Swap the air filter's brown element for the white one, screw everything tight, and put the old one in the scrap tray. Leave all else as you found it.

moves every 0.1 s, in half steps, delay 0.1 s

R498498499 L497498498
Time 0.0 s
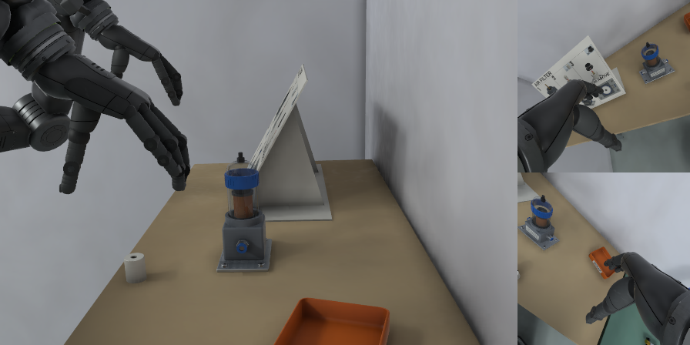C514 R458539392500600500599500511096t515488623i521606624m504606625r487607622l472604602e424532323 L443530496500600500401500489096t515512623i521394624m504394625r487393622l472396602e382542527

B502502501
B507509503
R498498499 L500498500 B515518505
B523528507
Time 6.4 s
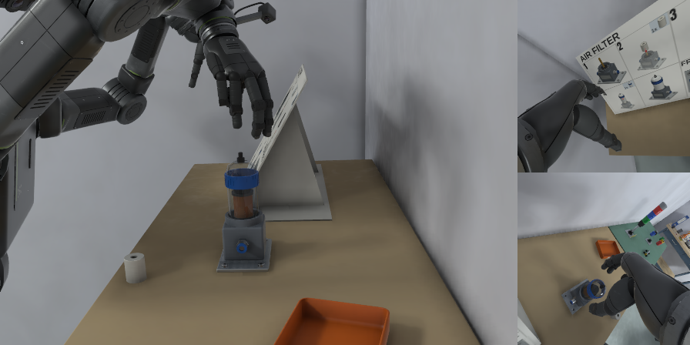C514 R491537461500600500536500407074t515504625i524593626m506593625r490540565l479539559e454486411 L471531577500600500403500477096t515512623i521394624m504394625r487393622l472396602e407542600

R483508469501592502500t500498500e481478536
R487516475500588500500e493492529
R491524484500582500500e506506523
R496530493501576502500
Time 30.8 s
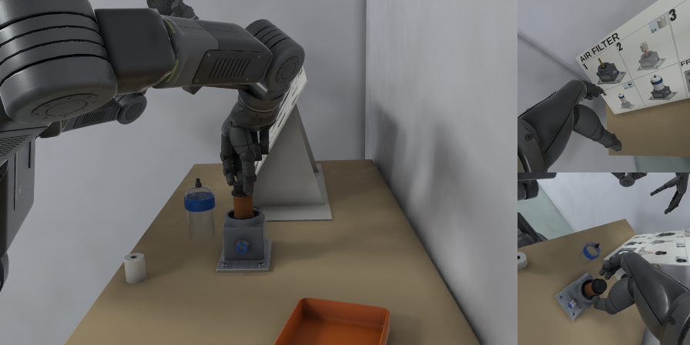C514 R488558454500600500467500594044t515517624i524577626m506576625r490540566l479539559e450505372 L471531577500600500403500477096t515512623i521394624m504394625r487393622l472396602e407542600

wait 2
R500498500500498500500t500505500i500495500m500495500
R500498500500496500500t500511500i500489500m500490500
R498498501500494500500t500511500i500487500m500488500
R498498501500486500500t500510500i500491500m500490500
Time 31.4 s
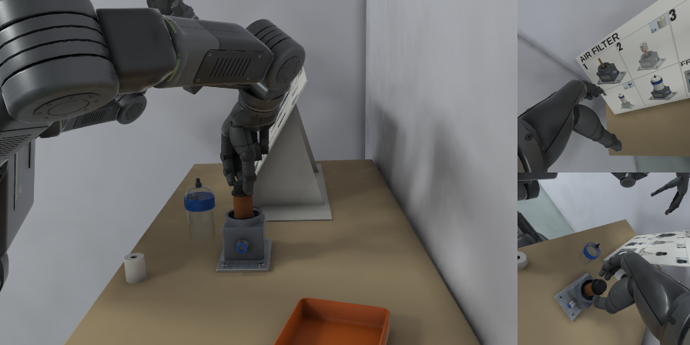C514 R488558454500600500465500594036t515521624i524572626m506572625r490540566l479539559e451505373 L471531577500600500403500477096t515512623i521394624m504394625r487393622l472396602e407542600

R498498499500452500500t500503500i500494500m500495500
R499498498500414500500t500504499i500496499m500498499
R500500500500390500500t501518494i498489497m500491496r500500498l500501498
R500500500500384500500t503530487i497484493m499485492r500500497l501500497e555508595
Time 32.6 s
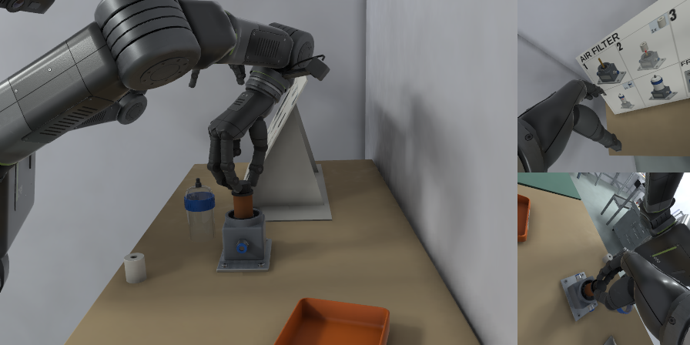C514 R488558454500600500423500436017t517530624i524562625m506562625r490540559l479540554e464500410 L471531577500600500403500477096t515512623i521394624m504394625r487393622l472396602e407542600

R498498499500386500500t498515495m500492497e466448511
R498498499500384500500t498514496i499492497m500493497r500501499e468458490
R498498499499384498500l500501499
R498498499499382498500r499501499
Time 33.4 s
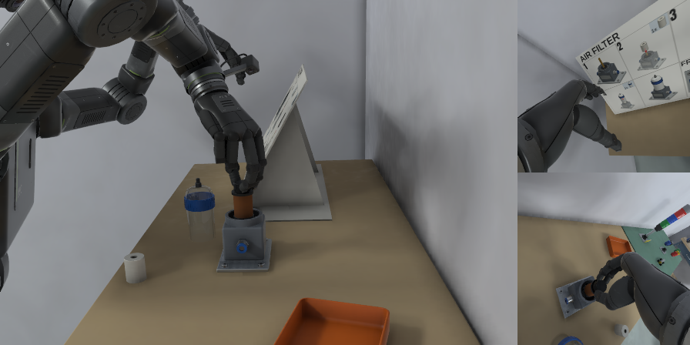C514 R488558454499600500566500425018t515530624i525562625m507563625r490542556l478542551e454489399 L471531577500600500403500477096t515512623i521394624m504394625r487393622l472396602e407542600

R497498497501384498500
R497498497501384498500
R497498497502386499500
R497498497502388499500t500518494
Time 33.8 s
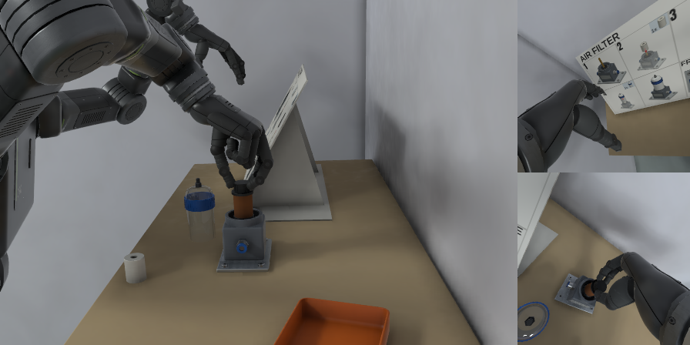C514 R488558454499600499600501496018t515529624i525562625m506563625r490543556l478542551e450498378 L471531577500600500403500477096t515512623i521394624m504394625r487393622l472396602e407542600

R497498497502394499500e470562427
R499498496502400499500
R499498498504424499500t500509498i499495499m500495499
Rt500499500i500499500m500499500
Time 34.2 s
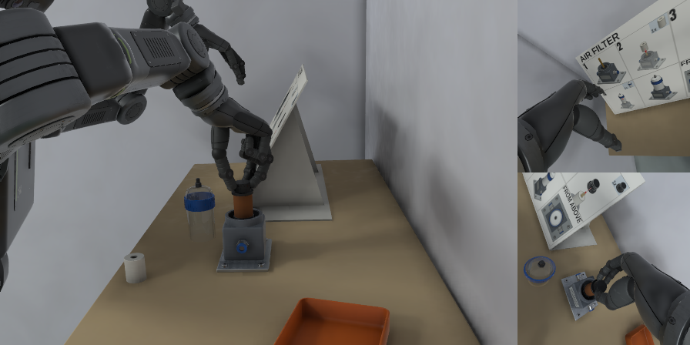C514 R487558454499600498577501564018t515530624i525562625m506563625r490543556l478542551e445511363 L471531577500600500403500477096t515512623i521394624m504394625r487393622l472396602e407542600

Rt500499500i500501500m500501500
R498498499502500499500t499499500i500501500m500502500
Rt499499500i500502500m500503500
R498498499t499498500i500503500m500503500
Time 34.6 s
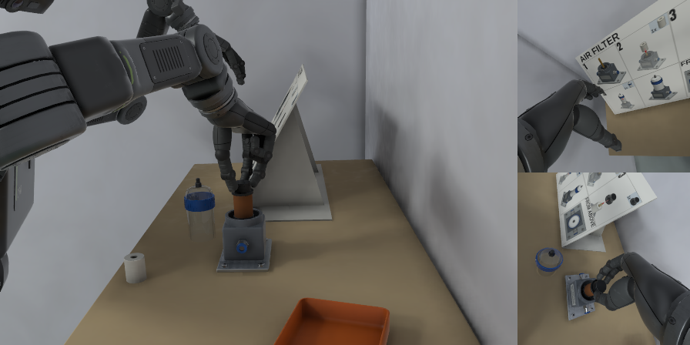C514 R487558454500600500565500576022t516527624i525564625m506564625r490543556l478542551e445514362 L471531577500600500403500477096t515512623i521394624m504394625r487393622l472396602e407542600

Rt500493500i500509500m500507500r500498504l500499503
Rt500494500i499508500r500499503
Rt500496500i499505500r500498507l501498506
R498498499500502500500r500499504
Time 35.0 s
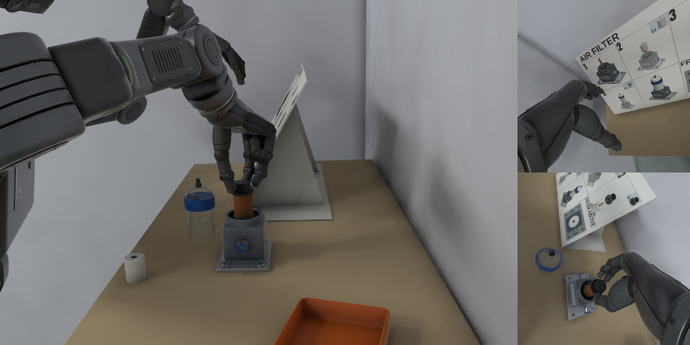C514 R488558454500600500565500576034t515522624i525571626m506571625r490542558l478541553e445514361 L471531577500600500403500477096t515512623i521394624m504394625r487393622l472396602e407542600

R498498499500530500500r500500504l500500503
R498498499500566500500r500500502l500500502
R498498501500592500500r500500502l500500502e514446544
R499498502500604500500l501499502
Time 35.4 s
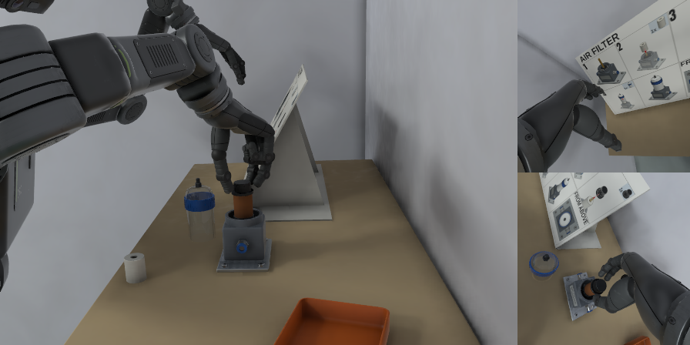C514 R487558454499600500579500561036t515521624i524572626m506572625r490542563l478540557e445511363 L471531577500600500403500477096t515512623i521394624m504394625r487393622l472396602e407542600

R499496502499610498500r500500502e530426585
R498498501499612498500r500499501
R499498498498614501500r500499501e531436612
R499498498498616501500
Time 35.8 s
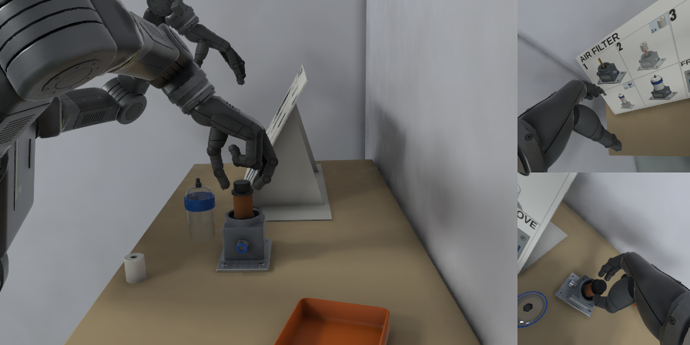C514 R487558454500600501600500492036t515521624i524572626m506572625r490541565l479539559e450498378 L471531577500600500403500477096t515512623i521394624m504394625r487393622l472396602e407542600

R498496499498616501500e525460613
R498498499498618501500
R498498499500616500500
R498500499501616502500e519500576
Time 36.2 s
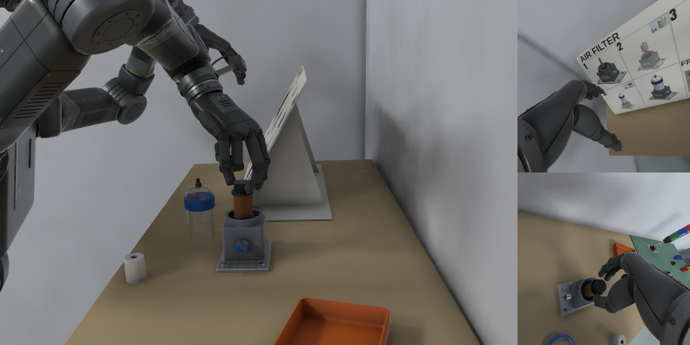C514 R488558454500600500563500422036t515521624i524572626m506572625r490540566l479539559e455490399 L471531577500600500403500477096t515512623i521394624m504394625r487393622l472396602e407542600

R498500499501616502500
R499498498500616500500
R499498496500616500500
R499498496500614500500e514516519
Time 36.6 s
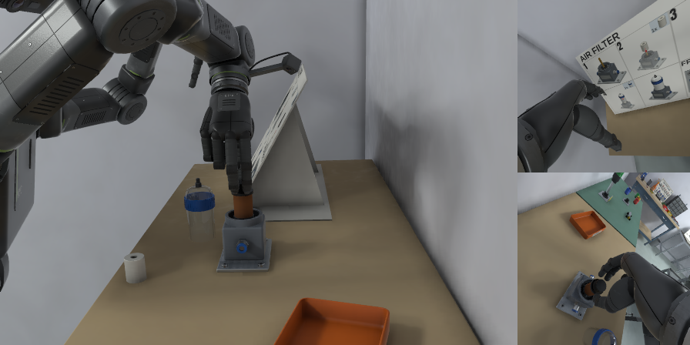C514 R487558454500600500487500401036t515521624i524572626m506572625r490540566l479539559e459491412 L471531577500600500403500477096t515512623i521394624m504394625r487393622l472396602e407542600

R497498497501614502500
R498498499500614500500
R499500496502614499500e504508476
R499500496502616499500e503516449
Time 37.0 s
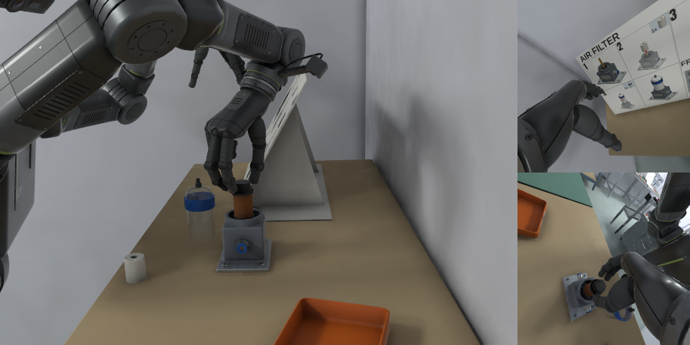C514 R487558454500600500420500440036t515521624i524572626m506572625r490540566l479539559e461495413 L471531577500600500403500477096t515512623i521394624m504394625r487393622l472396602e407542600

R499498496502616499500e504530422
R499498496502614499500e498538403
R499498496502614499500e488536395
R497498497502616499500e472528391
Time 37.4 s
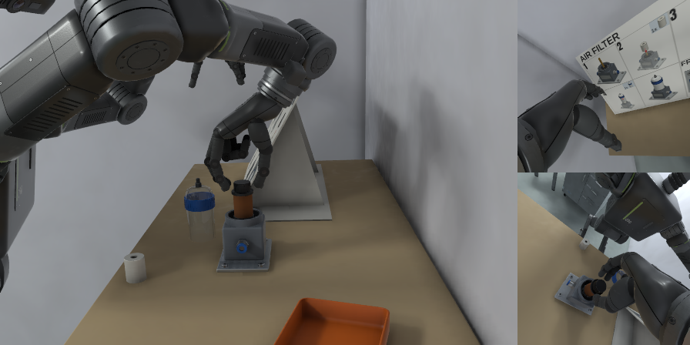C514 R488558454500600500401500515036t515521624i524572626m506572625r490540566l479539559e461499400 L471531577500600500403500477096t515512623i521394624m504394625r487393622l472396602e407542600

R495498497502606499500t500504500i500495500m501495500e467526401
R498496499502580499500t500510500i500489500m501490500
R498496501502550499500t500507499i499496499m500497499
R498498501502528499500t500499500i500498500m500499500
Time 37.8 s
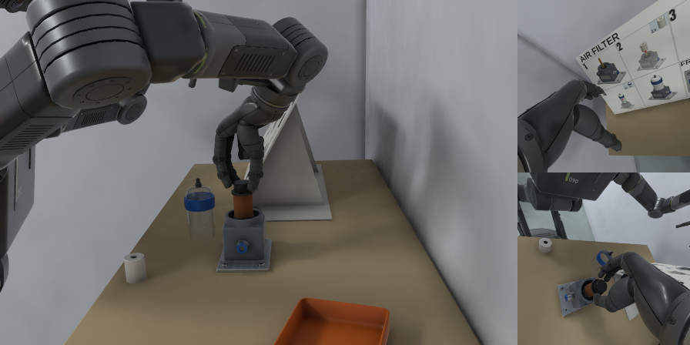C514 R487558454500600500435500576028t515525624i524568626m507568626r490540566l479539559e456503381 L471531577500600500403500477096t515512623i521394624m504394625r487393622l472396602e407542600

R498500499502498499500t500499500i500498500m500499500
R498498499499450498500t501515496i499490498m500490497r500500499l500500499
R498498501499408498500t503531489i498483495m499484494r500500497l500500497
R498498501500390500500t504537483i497480492m499481491l501500497
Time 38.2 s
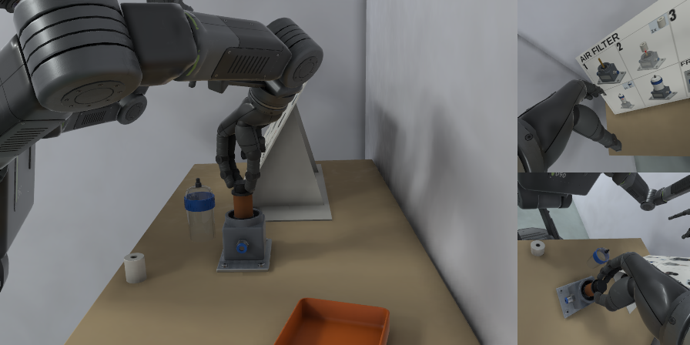C514 R487558454500600500434500575021t515528624i524563625m507565625r490540566l479539559e456504381 L471530577500600500403500477096t515512623i521394624m504394625r487393622l472396602e407542600

R498498501500388500500t504534485i497483493m499483492r500500497
R498498501500388500500t503532487r500500497l501501497e535502588
R496498501498388501500t502529488i497485494m499485493
R496498501498388499500t501526490i497486495m499487494r500500497e511480576
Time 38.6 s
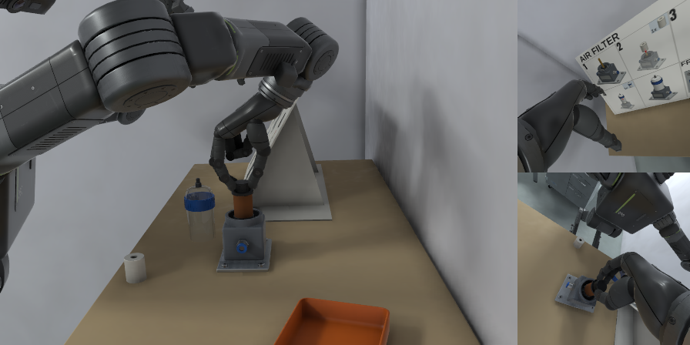C514 R488558454500600501400500509017t516531623i524562625m506563625r490540562l479539556e464506397 L471531577500600500403500477096t515512623i521394624m504394625r487393622l472396602e407542600

R496498501499388498500t501523491i498488496m499489495r500500497l500500498e494458570
R496498501500386500500t500520493i498490497m500490496l500500498e483448559
R496498501498388501500t500519494i498490497m500491497r500501497l500500498e480456541
R496498499498388501500t499518494m500492497l500501498e474454528
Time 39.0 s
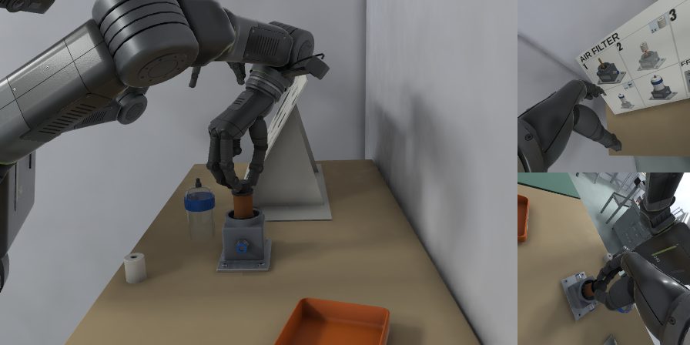C514 R488558454500600501422501437017t516530624i524562625m506563625r490540559l479540553e464500409 L471531577500600500403500477096t515512623i521394624m504394625r487393622l472396602e407542600

R498498499498388499500t499517495i498490497e468452513
R496498499500388500500t499516495i498491497r499501499e466452497
R496498499500388500500t499517495i498490497l500501499
R497498497500388500500r499502499
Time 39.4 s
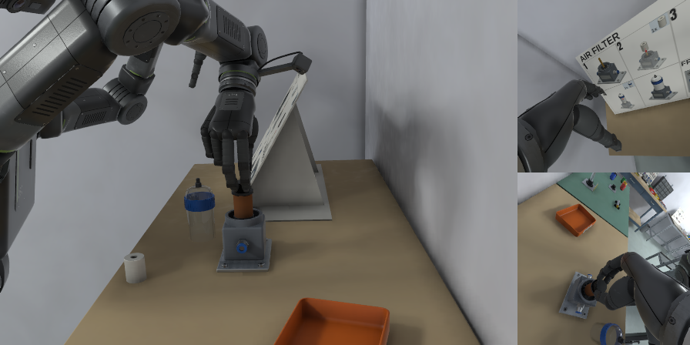C514 R488558454500600500488500401018t516530624i524562625m506563625r490541557l479541551e458491412 L471531577500600500403500477096t515512623i521394624m504394625r487393622l472396602e407542600

R497500497499386498500e481494437
R495498497499386498500
R495498497500388500500
R497500497500388500500
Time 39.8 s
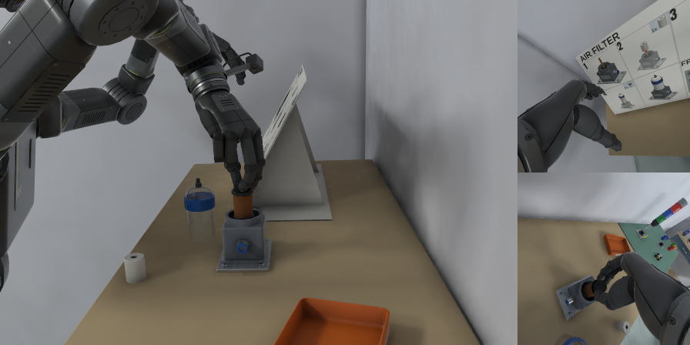C514 R488558454500600500561500421018t516530624i524562625m506563625r490543556l478542550e454489400 L471531577500600500403500477096t515512623i521394624m504394625r487393622l472396602e407542600

R497500497500386500500
R497500497499386498500
R497500497502388499500
R497500497502388499500e467570403
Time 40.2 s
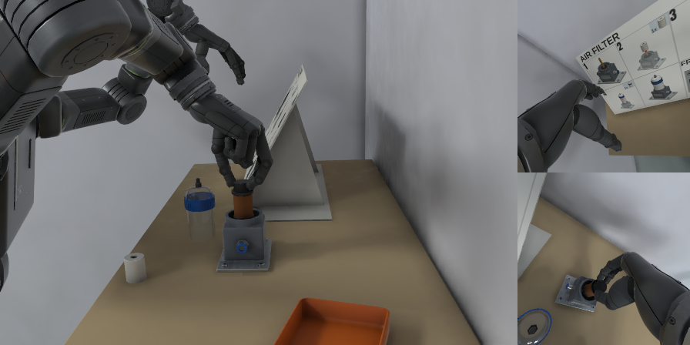C514 R488558454499600500599500486018t515530624i524562625m506563625r490543556l478542550e450497380 L471531577500600500403500477096t515512623i521394624m504394625r487393622l472396602e407542600

R499500496502388499500
R499498496501394498500
R499498496501406498500t499513496i499493498m500494498
R499500496501442498500t500504499i500498499m500498499
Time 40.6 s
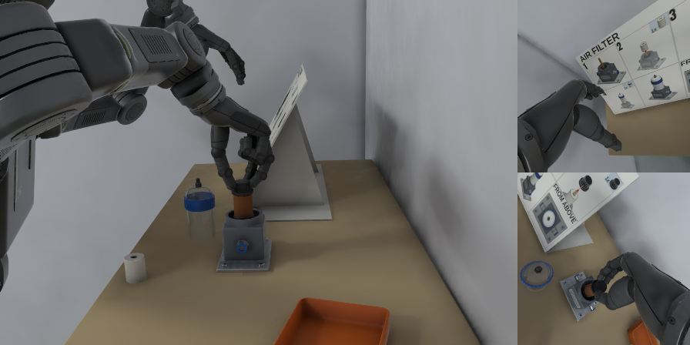C514 R487558454499600499582501557018t515530624i524562625m506563625r490543556l478542550e445510364 L471531577500600500403500477096t515512623i521394624m504394625r487393622l472396602e407543600

Rt500499500i500501500m500501500
R499500498502498499500t500499500i500501500
Rt499498500i499502500m500502500
Rt499498500i500502500m500503500
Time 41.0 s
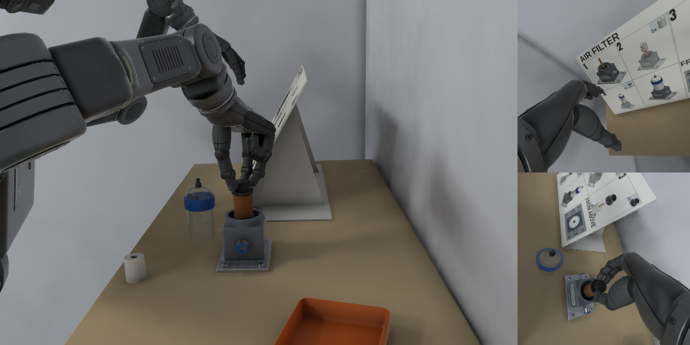C514 R487558454500600500565500576021t516528624i524564626m506565625r490543556l478542550e445514361 L471531577500600500403500477096t515512623i521394624m504394625r487393622l472396602e407542600

Rt499495500i500507500m500506500r500499501l500499501
R498498499500500500500t500493500i500509500m500506500r500499502l501497503
Rt500495500i500507500m500505500r500498506l500499504
Rt500498500i500503500r500499504l500499504
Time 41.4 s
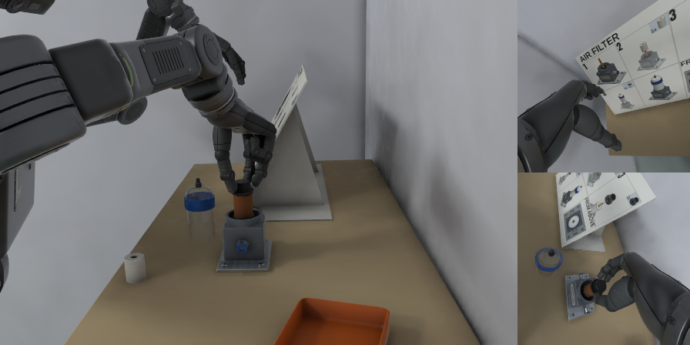C514 R488558454500600500565500576031t515523624i524570626m506570625r490542557l478540551e445514361 L471531577500600500403500477096t515512623i521394624m504394625r487393622l472396602e407542600

R498496499500516500500l500500506e497484505
R498498499500552500500i500499500r500498503
R498498501500582500500r500498503l501500504
R498498501500600500500r500499503
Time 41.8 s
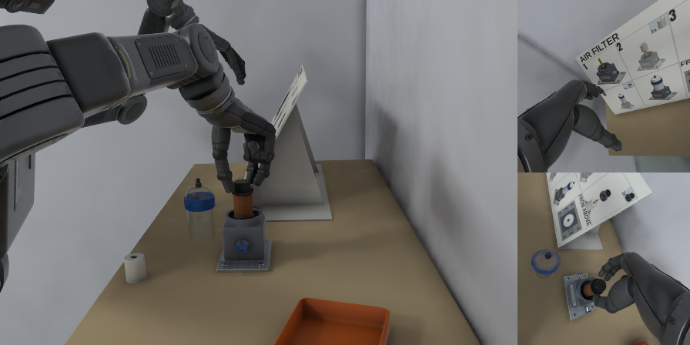C514 R488558454500600500575500566036t515521624i524573626m506572625r490540561l478539558e444511362 L471530577500600500403500477096t515512623i521394624m504394625r487393622l472396602e407542600

R499496502500608500500e527430576
R498496501500612500500r500501502
R498498501498614499500e531428612
R498498501498616501500
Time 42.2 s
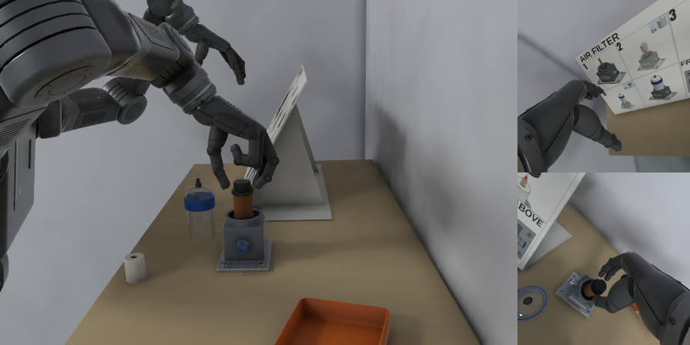C514 R487558454499600501600501499036t515521624i524572626m506572625r490539564l478539560e449499376 L471531577500600500403500477096t515512623i521394624m504394625r487393622l472396602e407542600

R500498500498618501500
R498498499498616501500r500500501e525472605
R498500499498616501500
R498498499500616500500
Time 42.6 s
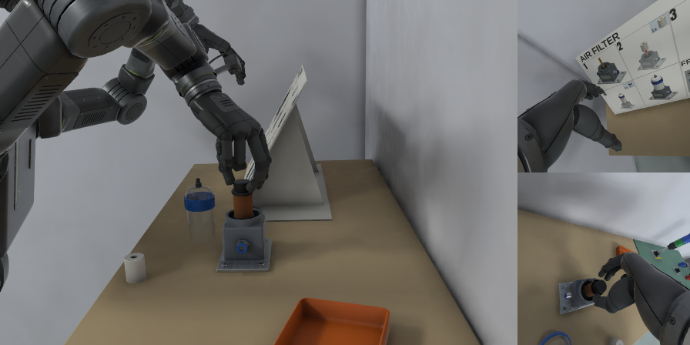C514 R488558454500600501569500428036t515521624i524572626m506572625r490540566l479539560e454490397 L471531577500600500403500477096t515512623i521394624m504394625r487393622l472396602e407542600

R498500499501616502500e519506567
R499498496501616502500
R499498498500614500500
R499498496500614500500e517518524
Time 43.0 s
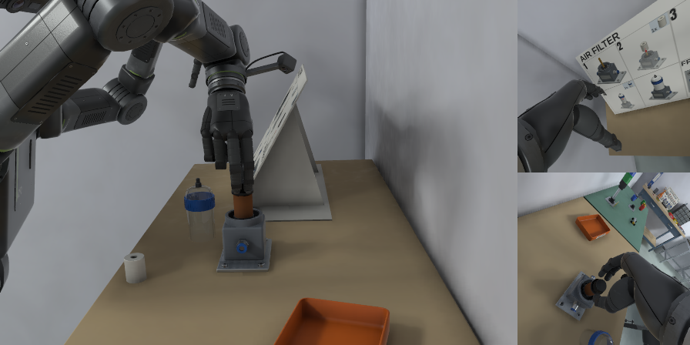C514 R487558454500600500495500400036t515521624i524572626m506572625r490540566l479539560e458491411 L471531577500600500403500477096t515512623i521394624m504394625r487393622l472396602e407542600

R497500497500616500500
R497498497500614500500
R499500496502614499500e505510480
R499498498502616499500e503514458
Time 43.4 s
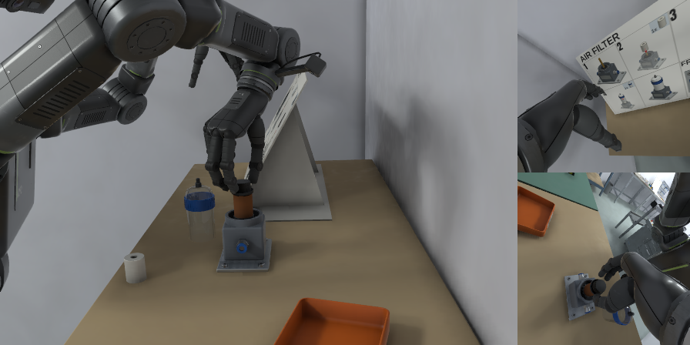C514 R487558454500600500425500434036t515521624i524572626m506572625r490540566l479539560e461494413 L471531577500600500403500477096t515512623i521394624m504394625r487393622l472396602e407542600

R499498498502614499500e505526434
R499500496502616501500e502538408
R498500494502614501500e492540394
R497498497502616499500e479532392
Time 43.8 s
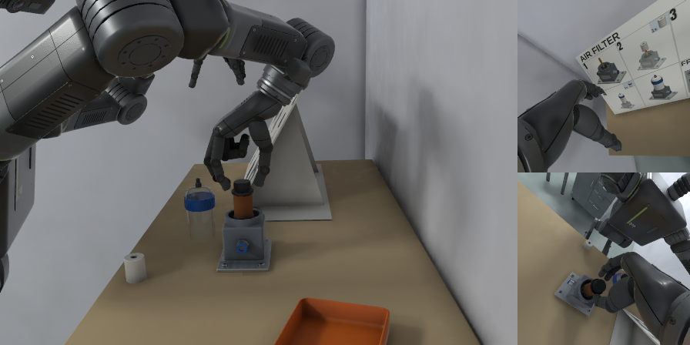C514 R488558454500600500400500508036t515521624i524572626m506572625r490540566l479539560e461498402 L471531577500600500403500477096t515512623i521394624m504394625r487393622l472396602e407542600

R495498497500612500500t500502500i500497500m500498500e470528398
R496496499502590499500t500507500i500494500m500492500
R498496499502562499500t500511500m500489500
R498496501501536498500i500494500m500495500
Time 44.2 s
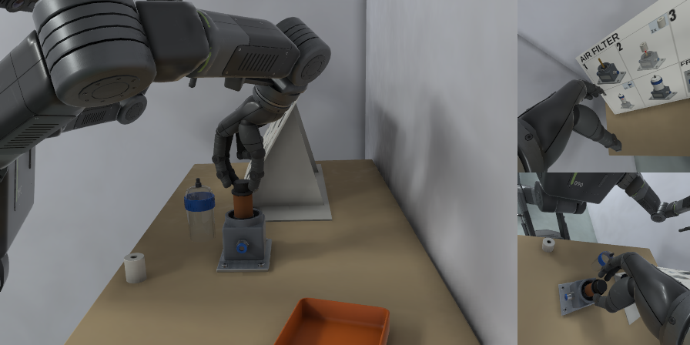C514 R487558454499600499432500573032t515523624i524570626m506570625r490540566l479539560e456503382 L471530577500600500403500477096t515512623i521394624m504394625r487393622l472396602e407542600

Rt500503500i500494500m500496500
R498498501499468498500t501511496i499494498m500494497r500500499l500500499
R498500499500422500500t503524491i498489496m500488495r500500497l500500497
R498500501500394500500t502521492i498491496m500489495l501500497
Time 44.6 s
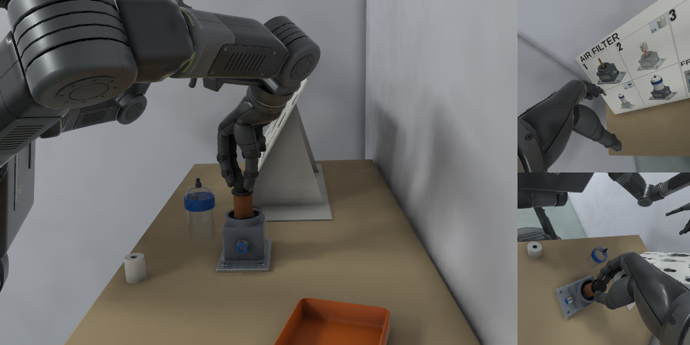C514 R487558454500600500439500579020t515529624i524564626m506564626r490540566l479539560e455503380 L471531577500600500403500477096t515512623i521394624m504394625r487393622l472396602e407542600

R498498501500388500500t502522492i499490496r500500497
R498498501500388500500t501524491i499489496m499488495r500500497l501501498e537504587
R496498499500386500500t501527490i498487496m499486494l501500498
R496498499498388501500i498488496m499487494r500500497l500500498e516492574
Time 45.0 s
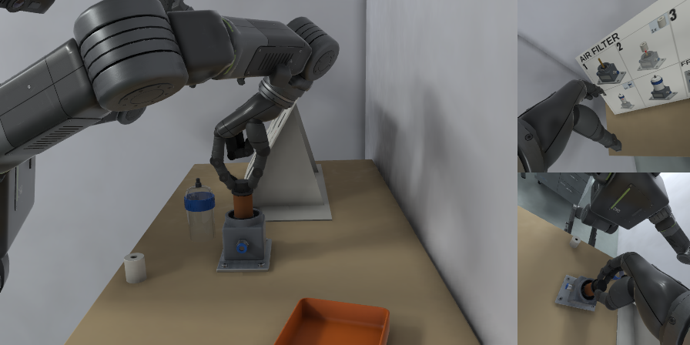C514 R488558454500600501401500517018t516530624i524563625m506563625r490540562l479540556e464506396 L471531577500600500403500477096t515512623i521394624m504394625r487393622l472396602e407542600

R496498501498388499500t501526490r500500497l500500498e501470570
R496498501498388499500t501525490i498490497m500489495l500500498e485450564
R496496499500388500500t501524491i498491497r500501497l500501498e480450547
R496498499500388500500t500523492m501490496l500501498e477456531
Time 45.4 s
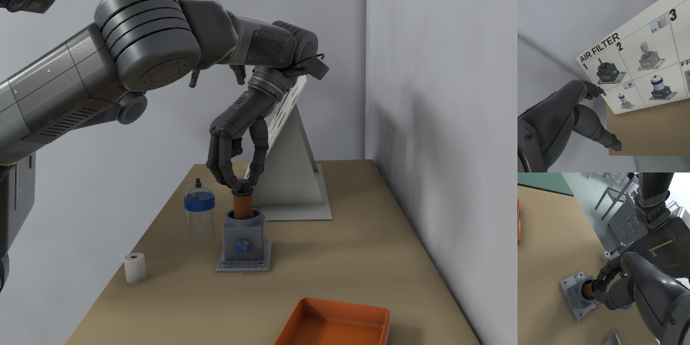C514 R488558454501600501418501443017t516530624i524562625m505562624r490540559l479540554e464500409 L471531577500600500403500477096t515512623i521394624m504394625r487393622l472396602e407542600

R498498499499386498500t500522492e470450519
R497498497499388498500m500491496r500501499l500501499e469456500
R497496497498388499500t499521493l500501499
R497498497498388501500
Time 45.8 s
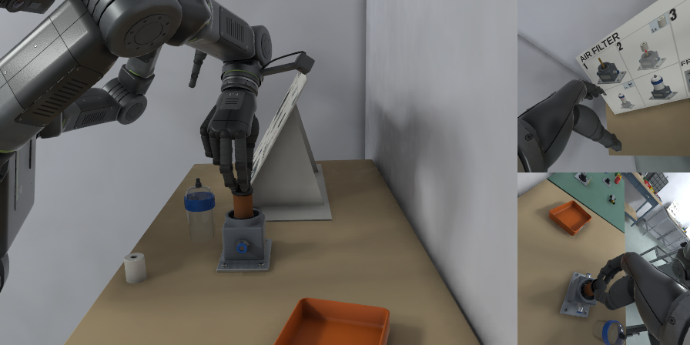C514 R488558454500600501481501402018t516530624i524563625m506563625r490541557l478541552e458491412 L471531577500600500403500477096t515512623i521394624m504394625r487393622l472396602e407542600

R499498496500388500500i498491497r500502499e482492443
R497498497502388499500
R497498497501388498500
R497498497499388498500
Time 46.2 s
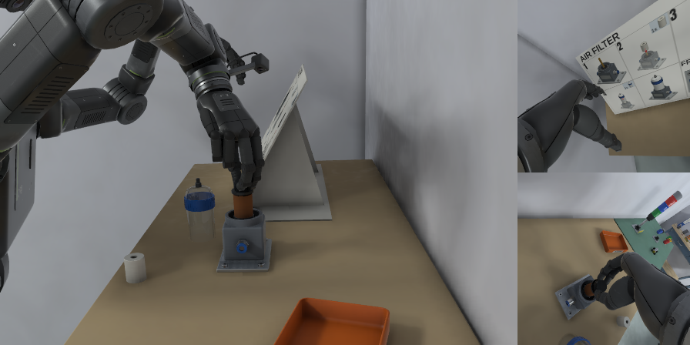C514 R488558454500600500555501416018t516530624i523563625m505563625r490542556l478542551e455489402 L471531577500600500403500477096t515512623i521394624m504394625r487393622l472396602e407542600

R499498496499388498500
R499498496500388500500
R499498496502386499500t500522492i499490497m500490496
R499498496502386499500
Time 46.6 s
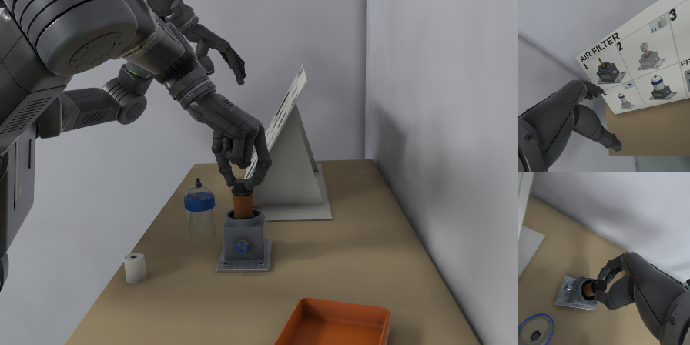C514 R487558454499600500597500477018t516530624i523563625m505563625r490543556l478542551e452496382 L471531577500600500403500477096t515512623i521394624m504394625r487393622l472396602e407542600

R499498496501388498500e465568410
R499498498501394498500
R499498498502398499500t499521492
R499498498502424499500t499510497i499496499m500495498
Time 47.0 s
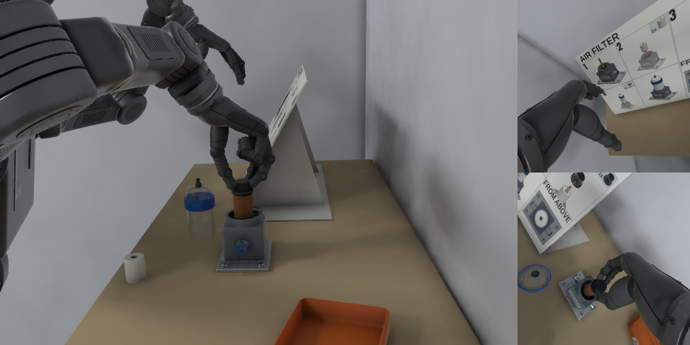C514 R487558454500600499586501551018t515530624i524563625m505563625r490543556l478542551e446509365 L471531577500600500403500477096t515512623i521394624m504394625r487393622l472396602e407542600

Rt501500500i500501500m500499500
Rt500499500m500501500
Rt500499500i500502500m500502500
Rt500499500i500502500m500503500
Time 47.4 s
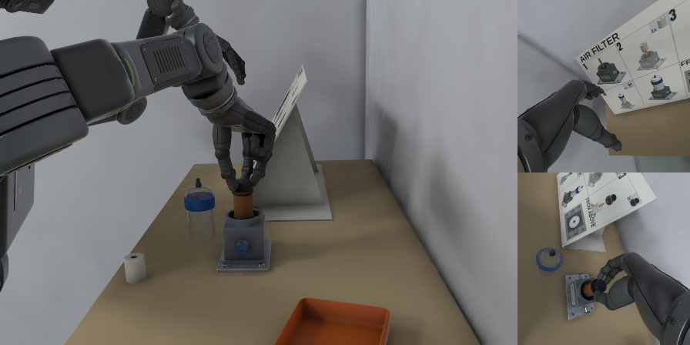C514 R487558454500600500565500576021t516528624i524565625m505564625r490543556l478542551e445515361 L471531577500600500403500477096t515512623i521394624m504394625r487393622l472396602e407542600

Rt500497500i500503500m500504500
Rt499493500i500506500m500507500r500498503l500500502
Rm501506500r500498506l501498505
Rr500499504l500498503
R498496499500510500500t500499500r500499503l501498505
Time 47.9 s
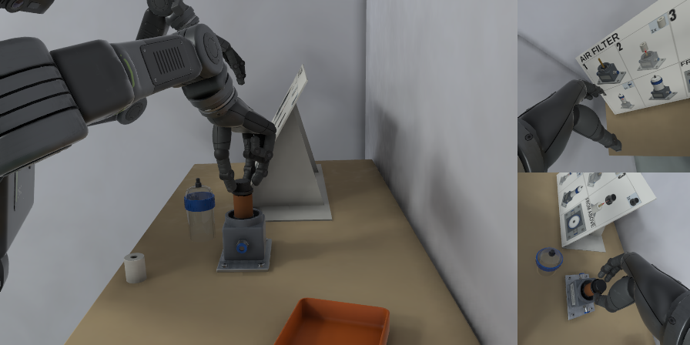C514 R488558454500600500565500576033t515523624i524570625m505571625r490541559l478541553e445515361 L471531577500600500403500477096t515512623i521394624m504394625r487393622l472396602e407542600

R498498499500542500500r500500502l500500503
R498498501500574500500i500501500e507458527
R499498502500598500500r500500502l500500502
R498496501500610500500r500500502e526430572
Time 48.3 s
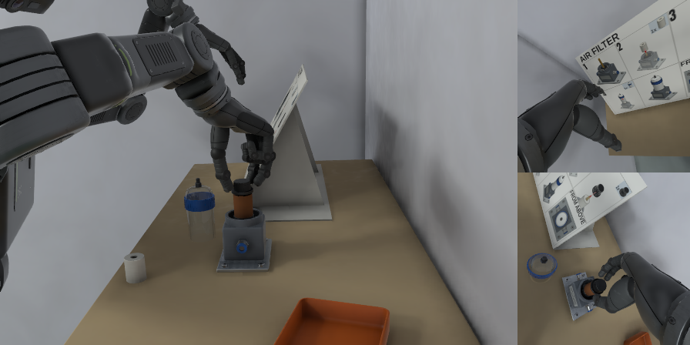C514 R487558454499600500582501557036t515521624i524572625m506572625r490541562l478540557e445511363 L471530577500600500403500477096t515512623i521394624m504394625r487393622l472396602e407542600

R498498501499616498500
R500498500499616498500r500500502l500500501e534432607
R500498500500616500500
R498498499498616501500r500500502e527452613
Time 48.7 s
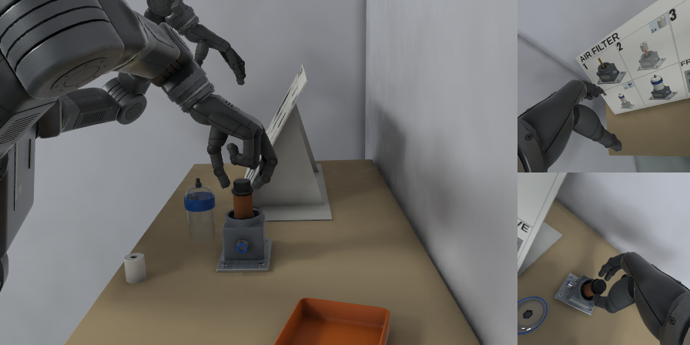C514 R488558454500600501599500483036t515521624i524572625m506572625r491541564l478539559e451498380 L471531577500600500403500477096t515512623i521394624m504394625r487393622l472396602e407542600

R498498499498618501500
R498498501498616501500e518474603
R498498499501616502500e507474593
R498498499501616502500
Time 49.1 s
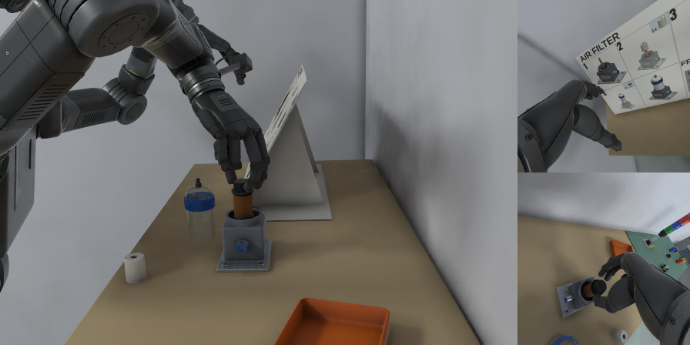C514 R488558454501600500557500417036t515521624i524572625m506572625r491541566l478540559e456491400 L471531577500600500403500477096t515512623i521394624m504394625r487393622l472396602e407542600

R498496499500616500500e513502563
R498500499501614502500
R499500496500614500500
R499500496500614500500
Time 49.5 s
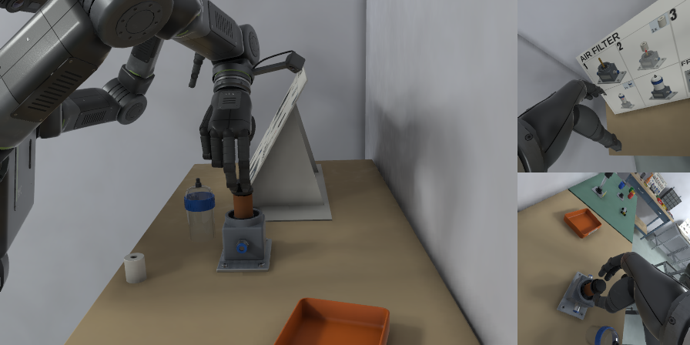C514 R487557454500600500479500402036t515521624i524572625m506572625r491541566l478540559e457490413 L471531577500600500403500477096t515512623i521394624m504394625r487393622l472396602e407542600

R499498496500614500500
R499498496502616499500
R499498496502616499500
R499498496502616499500e506524438
